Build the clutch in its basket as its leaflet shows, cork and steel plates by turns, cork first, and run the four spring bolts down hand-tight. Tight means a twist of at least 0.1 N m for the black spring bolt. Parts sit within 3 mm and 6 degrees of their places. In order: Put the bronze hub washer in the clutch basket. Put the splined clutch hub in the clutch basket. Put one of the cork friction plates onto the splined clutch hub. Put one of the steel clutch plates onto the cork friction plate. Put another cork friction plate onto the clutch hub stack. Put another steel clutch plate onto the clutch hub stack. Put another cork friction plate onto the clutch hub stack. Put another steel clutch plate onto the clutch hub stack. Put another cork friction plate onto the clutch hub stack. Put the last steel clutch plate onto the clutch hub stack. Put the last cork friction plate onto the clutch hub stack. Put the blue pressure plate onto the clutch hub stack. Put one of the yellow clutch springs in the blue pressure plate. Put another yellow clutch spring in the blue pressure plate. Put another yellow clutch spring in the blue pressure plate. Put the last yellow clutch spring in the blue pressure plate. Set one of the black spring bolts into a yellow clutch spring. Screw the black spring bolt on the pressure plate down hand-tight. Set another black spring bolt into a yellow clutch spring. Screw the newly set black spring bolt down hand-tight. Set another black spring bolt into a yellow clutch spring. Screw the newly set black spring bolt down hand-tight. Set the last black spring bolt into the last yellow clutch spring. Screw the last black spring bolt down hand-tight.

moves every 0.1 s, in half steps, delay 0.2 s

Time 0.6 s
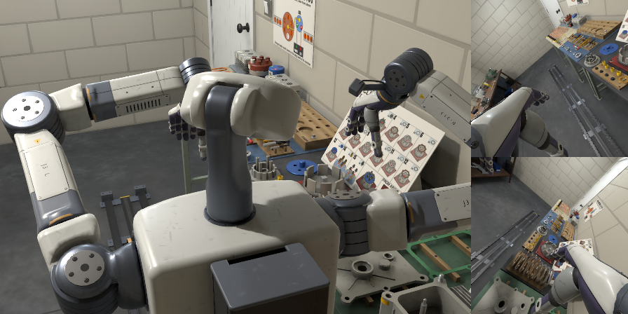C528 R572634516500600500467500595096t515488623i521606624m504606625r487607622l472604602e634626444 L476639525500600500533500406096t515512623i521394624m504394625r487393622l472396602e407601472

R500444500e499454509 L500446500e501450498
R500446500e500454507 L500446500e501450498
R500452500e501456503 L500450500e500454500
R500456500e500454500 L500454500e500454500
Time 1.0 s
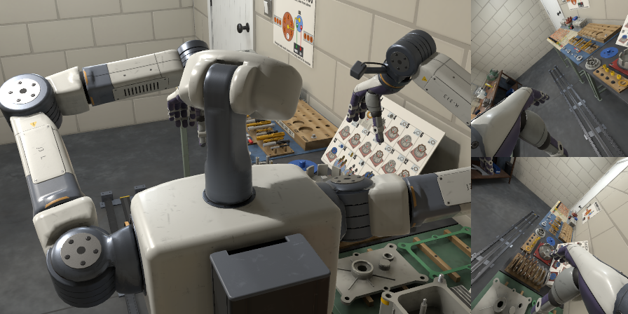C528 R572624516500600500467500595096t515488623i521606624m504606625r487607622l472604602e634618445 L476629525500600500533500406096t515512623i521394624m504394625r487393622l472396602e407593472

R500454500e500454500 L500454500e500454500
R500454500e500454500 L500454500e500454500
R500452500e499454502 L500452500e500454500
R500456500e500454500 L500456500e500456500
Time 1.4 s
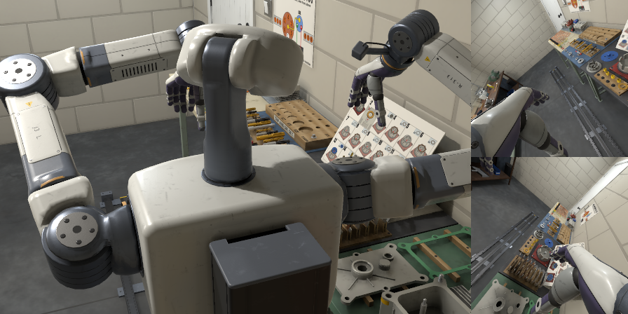C528 R572615516500600500467500595096t515488623i521606624m504606625r487607622l472604602e634609445 L477620525500600500533500406096t515512623i521394624m504394625r487393622l472396602e407583472

R500456500e500456500 L500456500e500456500
R500458500e501456498 L500458500e500456500
R500456500e500456500 L500458500e500456500
R500456500e501456498 L500458500e500456500
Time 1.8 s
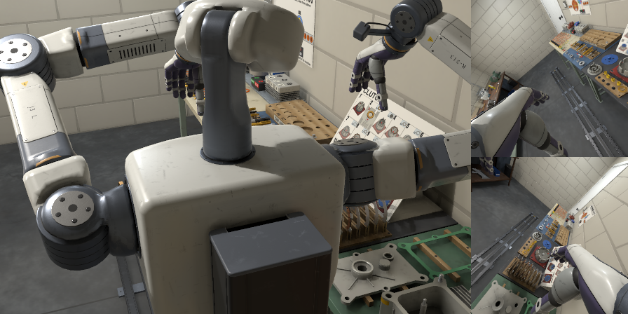C528 R572606516500600500467500595096t515488623i521606624m504606625r487607622l472604602e634600445 L477611525500600500533500406096t515512623i521394624m504394625r487393622l472396602e407574472

R500454500e500454500 L500454500e500456500
R500458500e501454498 L500456500e500456500
R500458500e501456498 L500456500e500456500
R500456500e500456500 L500458500e500456500
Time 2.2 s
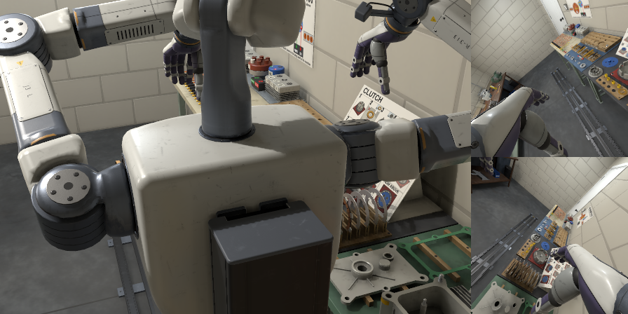C528 R572597516500600500467500595096t515488623i521606624m504606625r487607622l472604602e634591445 L477602525500600500533500406096t515512623i521394624m504394625r487393622l472396602e407566472

R500458500e501456498 L500458500e500456500
R500466500e501454491 L500464500e499458502
R500476500e500462488 L500476500e497468501
L500488500
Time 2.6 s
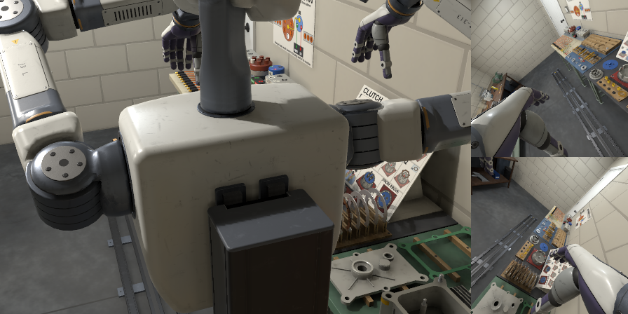C528 R572589516500600500467500595096t515488623i521606624m504606625r487607622l472604602e634582445 L477594525500600500533500406096t515512623i521394624m504394625r487393622l472396602e407557472

hold
hold
hold
R500498500 L500500500
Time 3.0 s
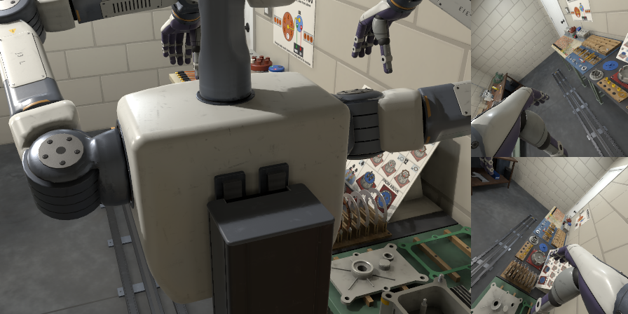C528 R572587516500600500467500595096t515488623i521606624m504606625r487607622l472604602e634578444 L476592525500600500533500406096t515512623i521394624m504394625r487393622l472396602e407553472

hold
B501500500
B505500500
B510500500
B516500500
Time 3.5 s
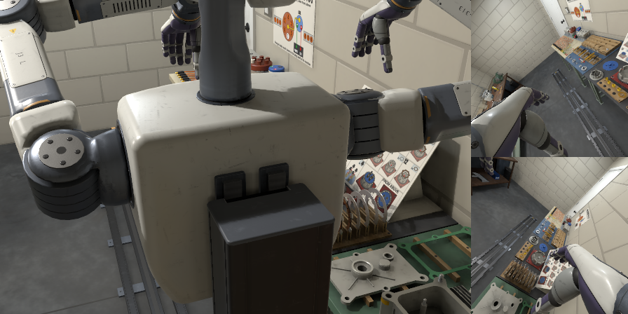C528 R572587516500600500467500595096t515488623i521606624m504606625r487607622l472604602e634578444 L477592525500600500533500406096t515512623i521394624m504394625r487393622l472396602e407553472

B522500500
B528500501
B533500501
B537500500
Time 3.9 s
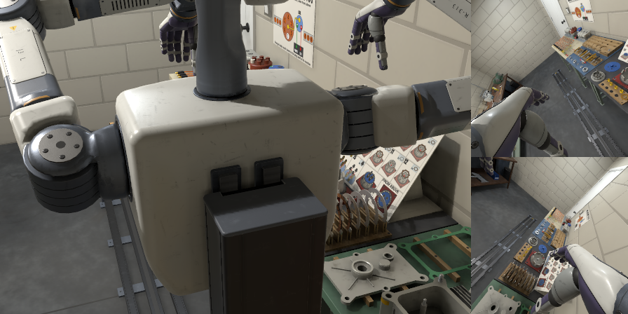C528 R570587522500600500467500595096t515488623i521606624m504606625r487607622l472604602e632578450 L475591531500600500533500406096t515512623i521394624m504394625r487393622l472396602e405553478

B542500500
B547500501
B552500501
B556500501
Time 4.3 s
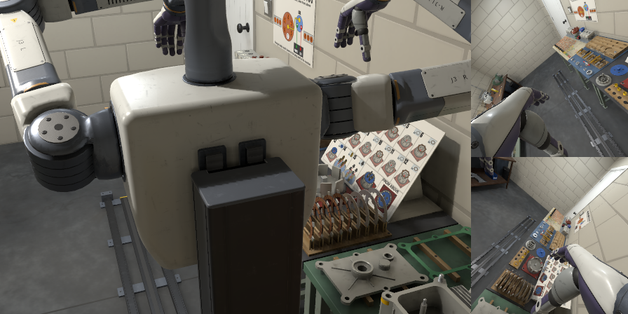C528 R565587537500600500467500594096t515488623i521606624m504606625r487607622l472604602e627578465 L469592546500600500533500406096t515512623i521394624m504394625r487393622l472396602e399553493

B560499501
B563499501
B566500500
B568500500
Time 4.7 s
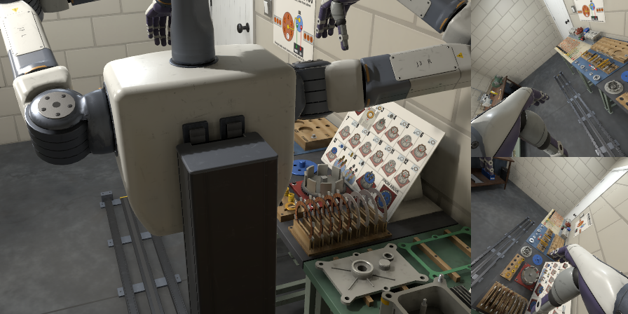C528 R557587560500600500467500594096t515488623i521606624m504606625r487607622l472604602e619578488 L461592568500600500533500406096t515512623i521394624m504394625r487393622l472396602e392553515

B570500501
B573499501
B574499501
B574500501
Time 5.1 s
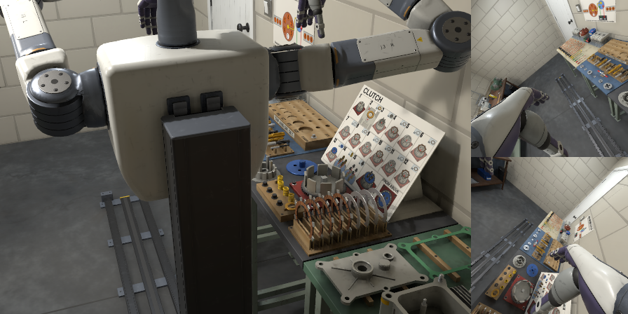C528 R547587588500600500467500594096t515488623i521606624m504606625r487607622l472604602e609578516 L451592596500600500533500406096t515512623i521394624m504394625r487393622l472396602e382553542

B574500501
B573499501
B574499501
B573499501
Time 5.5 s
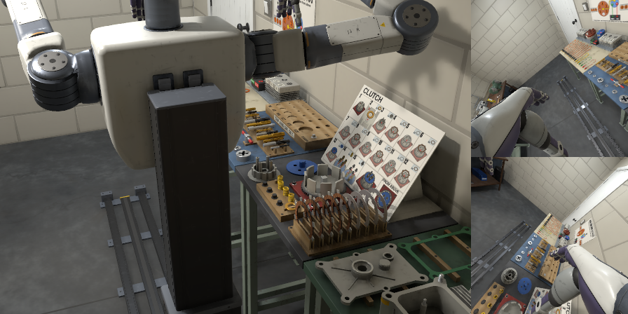C528 R536587619500600500466500594096t515488623i521606624m504606625r487607622l472604602e599578547 L440592627500600500534500406096t515512623i521394624m504394625r487393622l472396602e371553572

B571499501
B569499501
B567499501
B565499501
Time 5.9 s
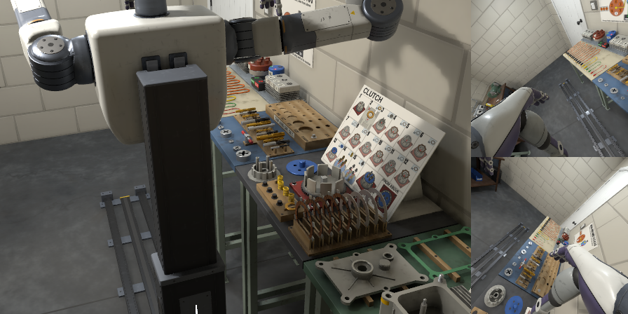C528 R526587649500600500466500594096t515488623i521606624m504606625r487607622l472604602e588578577 L430592657500600500534500406096t515512623i521394624m504394625r487393622l472396602e361553602

B561499501
B558499500
B555499500
B551500501
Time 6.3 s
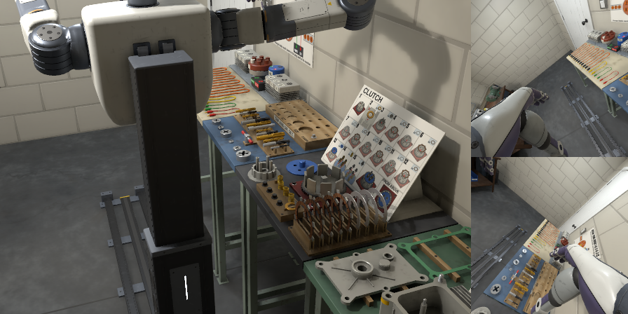C528 R516587676500600500466500594096t515488623i521606624m504606625r487607622l472604602e579578604 L420592683500600500534500406096t515512623i521394624m504394625r487393622l472396602e351553629

B546500501
B541499500
B536499500
B530499501
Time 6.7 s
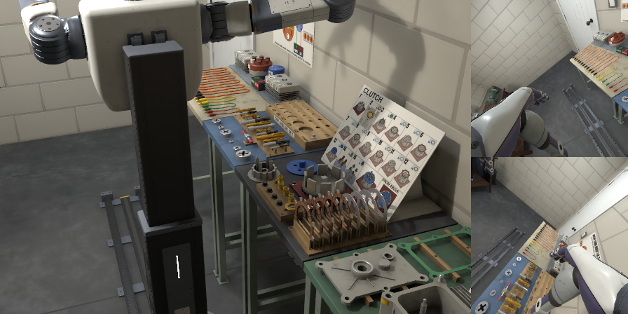C528 R508587698500600500466500594096t515488623i521606624m504606625r487607622l472604602e571578626 L412592705500600500534500406096t515512623i521394624m504394625r487393622l472396602e344553650

B525500501
B520500500
B515499500
B509500500
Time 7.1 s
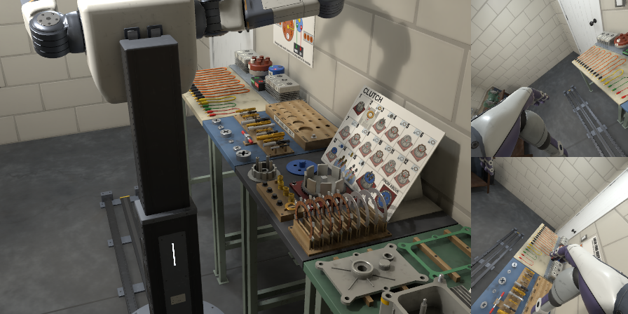C528 R504587711500600500466500594096t515488623i521606624m504606625r487607622l472604602e567578639 L408592718500600500535500406096t515512623i521394624m504394625r487393622l472396602e339553662

hold
B500500497
B499500491
B500500485
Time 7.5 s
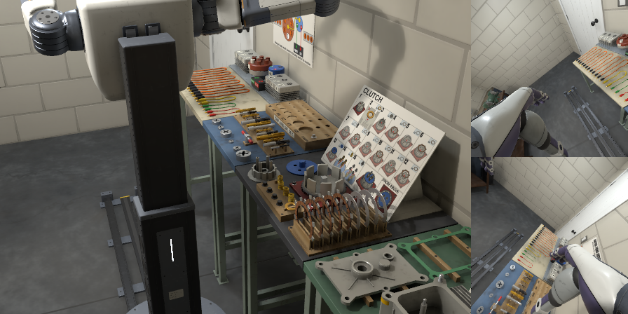C528 R502587715500600500466500594096t515488623i521606624m504606625r487607622l472604602e566578643 L406592722500600500535500406096t515512623i521394624m504394625r487393622l472396602e338553667

B500500480
B501500474
B501500469
B500500463
